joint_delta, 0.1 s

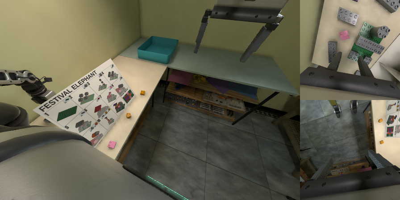R joints 104 11 -71 77 -81 114 -110, 444 -23 1220, 0 0 -100, 0 100 0, 110. L joints 55 98 -100 66 -63 52 -28, 196 688 864, 0 0 -100, 23 -97 0, 50. Torso joints 478. Base. Head 25 50. Camera 109 33 1346, 58 27 -77, 42 -91 0

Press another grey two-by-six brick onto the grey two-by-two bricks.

R499500500501500500501500 L484486450413608492443500 B500500500
